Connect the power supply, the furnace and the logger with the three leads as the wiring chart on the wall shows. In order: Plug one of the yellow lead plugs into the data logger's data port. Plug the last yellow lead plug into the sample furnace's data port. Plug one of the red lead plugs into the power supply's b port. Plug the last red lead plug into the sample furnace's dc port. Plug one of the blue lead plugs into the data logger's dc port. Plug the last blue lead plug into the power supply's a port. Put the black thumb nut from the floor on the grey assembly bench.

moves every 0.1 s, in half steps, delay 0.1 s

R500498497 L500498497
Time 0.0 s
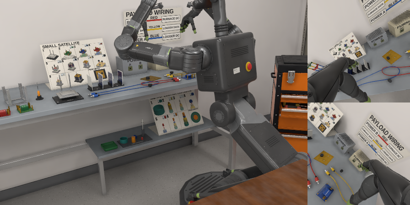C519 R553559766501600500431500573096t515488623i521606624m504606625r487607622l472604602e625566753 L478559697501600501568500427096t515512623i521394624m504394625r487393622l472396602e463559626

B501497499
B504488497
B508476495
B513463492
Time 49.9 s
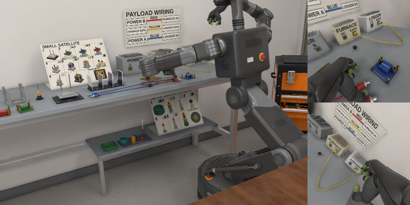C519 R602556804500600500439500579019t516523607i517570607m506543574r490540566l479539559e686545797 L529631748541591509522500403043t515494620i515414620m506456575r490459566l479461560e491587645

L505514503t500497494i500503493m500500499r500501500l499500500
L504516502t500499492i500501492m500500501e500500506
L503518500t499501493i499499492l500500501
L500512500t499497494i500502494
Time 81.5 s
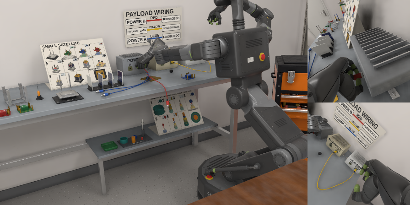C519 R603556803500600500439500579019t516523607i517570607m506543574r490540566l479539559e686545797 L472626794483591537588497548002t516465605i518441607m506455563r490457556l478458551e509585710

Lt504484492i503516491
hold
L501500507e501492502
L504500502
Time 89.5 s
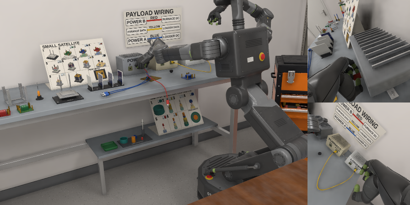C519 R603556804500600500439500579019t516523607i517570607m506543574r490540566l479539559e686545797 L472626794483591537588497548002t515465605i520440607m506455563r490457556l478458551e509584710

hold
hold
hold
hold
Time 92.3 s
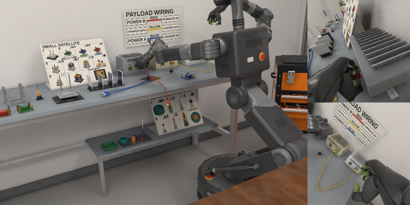C519 R603556804500600500439500579019t516523607i517570607m506543574r490540566l479539559e686545797 L472626794483591537588497548002t514465605i520440607m506455563r490457556l478458551e509584710

hold
hold
hold
hold
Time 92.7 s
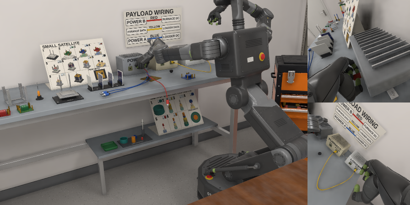C519 R603556804500600500439500579019t516523607i517570607m506543574r490540566l479539559e686545797 L472626794483591537588497548002t514465605i520440607m506455563r490457556l478458551e509584710

hold
hold
hold
hold
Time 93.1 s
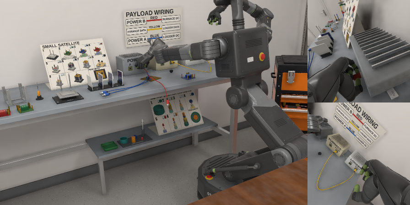C519 R603556804500600500439500579019t516523607i517570607m506543574r490540566l479539559e686545797 L472626794483591537588497548002t514465605i520440607m506455563r490457556l478458551e509584710

hold
hold
hold
hold
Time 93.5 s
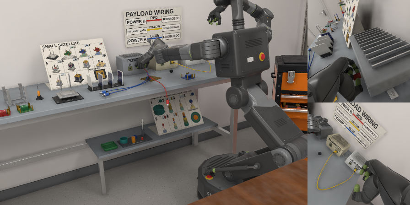C519 R603556804500600500439500579019t516523607i517570607m506543574r490540566l479539559e686545797 L472626794483591537588497548002t514465605i520440607m506455563r490457556l478458551e509584710

hold
hold
hold
hold
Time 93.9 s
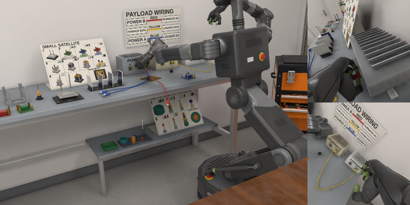C519 R603556804500600500439500579019t516523607i517570607m506543574r490540566l479539559e686545797 L472626794483591537588497548002t514465605i520440607m506455563r490457556l478458551e509584710

hold
hold
hold
hold
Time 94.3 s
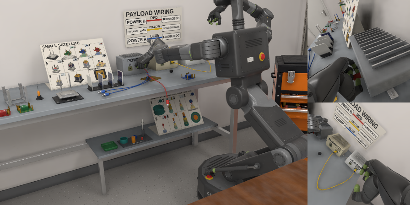C519 R603556804500600500439500579019t516523607i517570607m506543574r490540566l479539559e686545797 L472626794483591537588497548002t514465605i520440607m506455563r490457556l478458551e509584710

hold
hold
hold
hold
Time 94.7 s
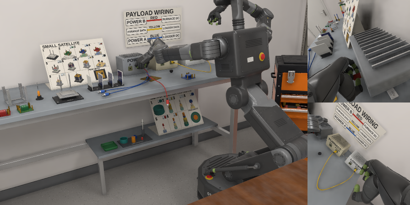C519 R603556804500600500439500579019t516523607i517570607m506543574r490540566l479539559e686545797 L472626794483591537588497548002t514465605i520440607m506455563r490457556l478458551e509584710

hold
hold
hold
hold
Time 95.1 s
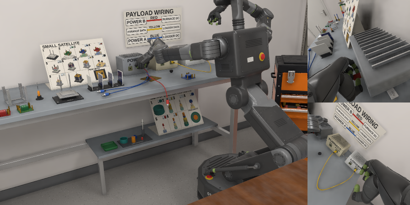C519 R603556804500600500439500579019t516523607i517570607m506543574r490540566l479539559e686545797 L472626794483591537588497548002t514465605i520440607m506455563r490457556l478458551e509584710

hold
hold
hold
hold
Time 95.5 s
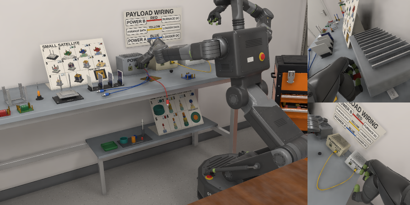C519 R603556804500600500439500579019t516523607i517570607m506543574r490540566l479539559e686545797 L472626794483591537588497548002t514465605i520440607m506455563r490457556l478458551e509584710

hold
hold
hold
hold
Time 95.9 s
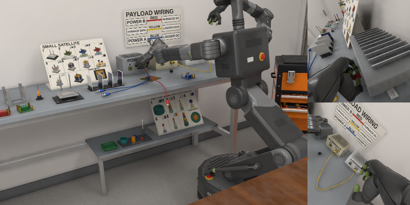C519 R603556804500600500439500579019t516523607i517570607m506543574r490540566l479539559e686545797 L472626794483591537588497548002t514465605i520440607m506455563r490457556l478458551e509584710

hold
hold
hold
hold
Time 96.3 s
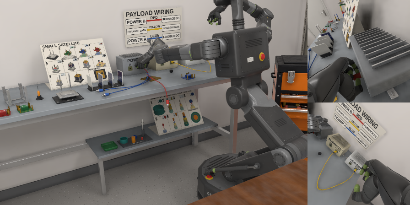C519 R603556804500600500439500579019t516523607i517570607m506543574r490540566l479539559e686545797 L472626794483591537588497548002t514465605i520440607m506455563r490457556l478458551e509584710

hold
hold
hold
hold
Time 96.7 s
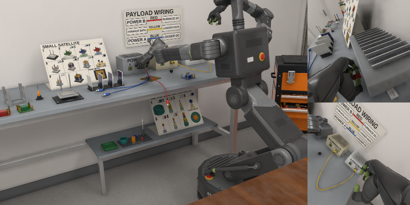C519 R603556804500600500439500579019t516523607i517570607m506543574r490540566l479539559e686545797 L472626794483591537588497548002t514465605i520440607m506455563r490457556l478458551e509584710

hold
hold
hold
hold
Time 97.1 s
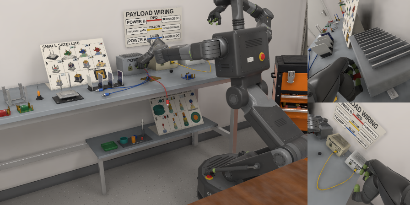C519 R603556804500600500439500579019t516523607i517570607m506543574r490540566l479539559e686545797 L472626794483591537588497548002t514465605i520440607m506455563r490457556l478458551e509584710

hold
hold
hold
hold
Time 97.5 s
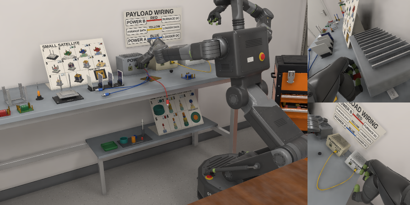C519 R603556804500600500439500579019t516523607i517570607m506543574r490540566l479539559e686545797 L472626794483591537588497548002t514465605i520440607m506455563r490457556l478458551e509584710

hold
hold
hold
hold
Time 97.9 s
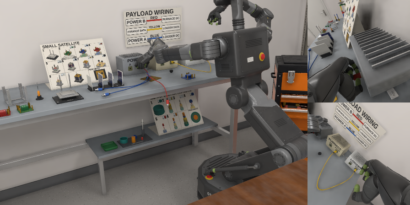C519 R603556804500600500439500579019t516523607i517570607m506543574r490540566l479539559e686545797 L472626794483591537588497548002t514465605i520440607m506455563r490457556l478458551e509584710

hold
hold
hold
hold
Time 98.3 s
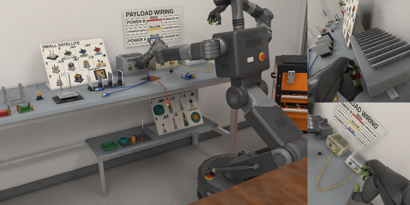C519 R603556804500600500439500579019t516523607i517570607m506543574r490540566l479539559e686545797 L472626794483591537588497548002t514465605i520440607m506455563r490457556l478458551e509584710

hold
hold
hold
hold
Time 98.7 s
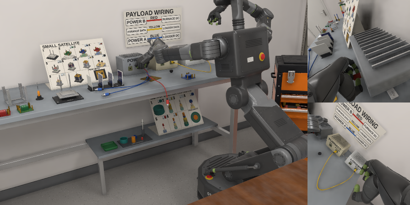C519 R603556804500600500439500579019t516523607i517570607m506543574r490540566l479539559e686545797 L472626794483591537588497548002t514465605i520440607m506455563r490457556l478458551e509584710

hold
hold
hold
hold
